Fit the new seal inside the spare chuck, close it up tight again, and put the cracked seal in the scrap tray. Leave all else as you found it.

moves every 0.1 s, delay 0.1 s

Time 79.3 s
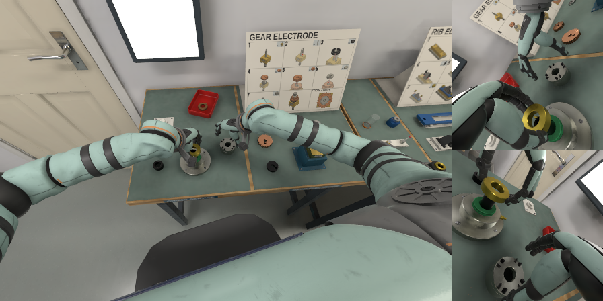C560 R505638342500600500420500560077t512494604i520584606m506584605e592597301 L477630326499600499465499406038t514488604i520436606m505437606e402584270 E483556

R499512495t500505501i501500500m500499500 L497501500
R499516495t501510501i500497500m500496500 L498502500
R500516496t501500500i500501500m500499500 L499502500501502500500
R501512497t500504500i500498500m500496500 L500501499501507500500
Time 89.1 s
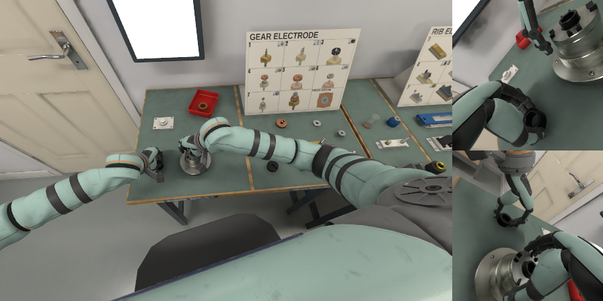C560 R476638325500600501415500553074t512497605i521583605m505584606e568606303 L444649320500600503499503400029t513482604i520441605m505440605e389591247 E483556

hold
hold
R500496499
R501489500
R502481500 L500497499
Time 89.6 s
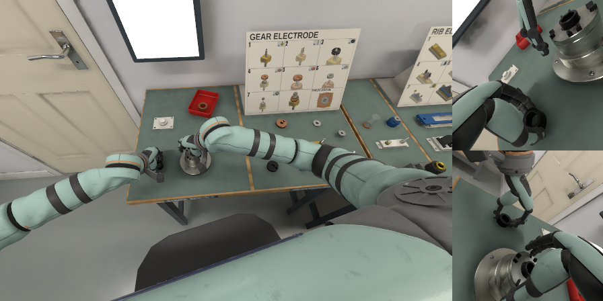C560 R476636325500600501415500553076t513495605i520584605m505584606e568605304 L444649320500600503499503400029t513482604i520441605m505440605e389591247 E483556

R505476500 L500492499
R511474502499501499500 L501485499
R526477507 L501473499500499500500
R541482512500502500500 L503463499500498500500t500488498m499507498e494484508
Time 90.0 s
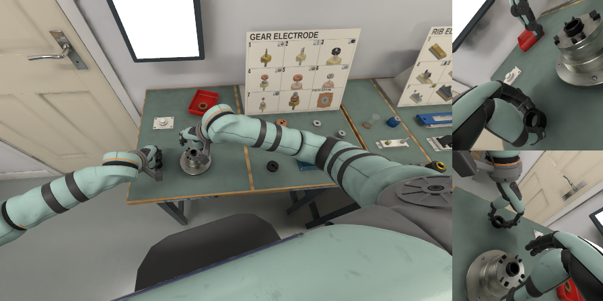C560 R480627326501600500416500554076t513495605i520584605m505584606e570602306 L444645320500600503499503400029t513482604i520441605m505440606e388589248 E483556

R549485515500503500500 L516460502500497500500t501486497i500506499e502487517
R551486517500503500500e543484493 L530462505500497500500t501485496i500507498m500508497e514495526
R550486517500503500500e542482491 L543474507500496500500t501484496e527505533
R549485517500503500500e541479490 L550487508500496501500e538512535
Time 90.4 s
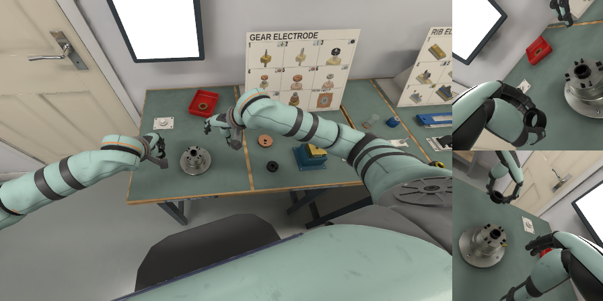C560 R503620334500600500418500558076t513495605i520584605m505584606e592594304 L456629322500600503505503400028t513482604i521442605m505441605e392586258 E483556

R549486516e539477487 L550493507500497501500e542513532
R546489514500502499500 L546496506500497500500e540510526
R536491509500502499500 L533500504
R523493505 L519504501501499500500
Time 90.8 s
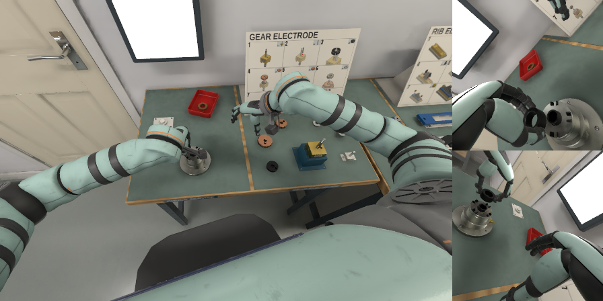C560 R522616341500600500420500560076t513495605i520584605m505584606e607584298 L474627326499600502509502400028t513482604i521442605m505441605e408591270 E483556

R510495502 L507503499
R502497500 L500500499
hold
hold
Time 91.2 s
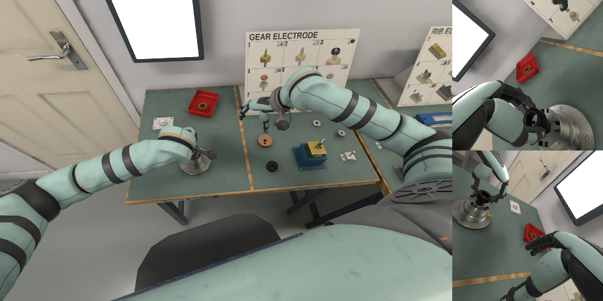C560 R525615342500600500420500560076t513495605i520584605m505584606e609582297 L477629326499600503509503400028t513482604i521442605m505441605e411592270 E483556

L500500498
L500502497
L499504497
L499504498500499500500
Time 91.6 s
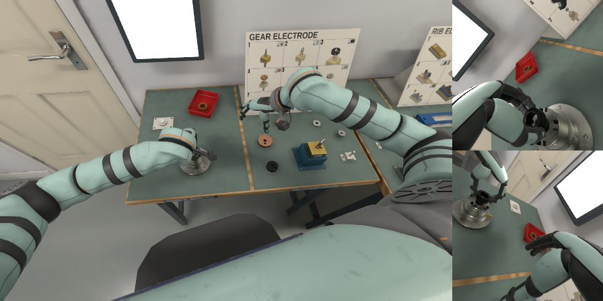C560 R525615342500600500420500560076t513495605i520584605m505584606e609582297 L477630325499600503509503400028t513482604i521442605m505441605e410592270 E483556

L499502499500493500500
L499501499500486500500
L500501499500482500500
L500501499501481500500
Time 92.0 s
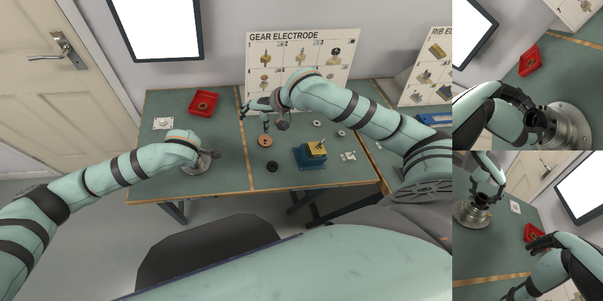C560 R525615342501600500420500560076t513495605i520584605m505584606e610582297 L477632326499600502527503404028t513482604i521442605m505441605e416597269 E483556

L500502498501481500500
L499501498500483500500e520511497
L499500499500490500500
hold
